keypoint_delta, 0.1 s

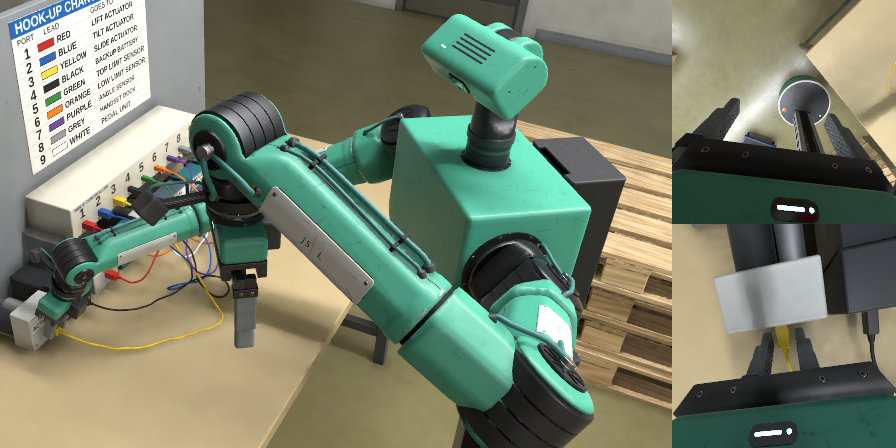R -499 1126 1221, -33 94 12, 37 1 93, 28. L -68 564 673, 0 100 0, -25 0 97, 110. Base. Camera 1968, 4 56 83, 100 -8 0

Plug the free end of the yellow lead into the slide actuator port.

R508483496 L499500500501500500501500500
